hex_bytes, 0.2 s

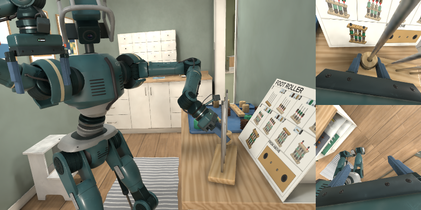R -292 62 535, 0 100 0, -58 0 -82, 110. L 246 339 766, 68 68 -27, -36 0 -93, 40. Base. Camera 408, -2 25 97, 100 7 0

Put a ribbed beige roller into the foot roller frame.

8008008008008008000007D080082D800800800B8E800800800
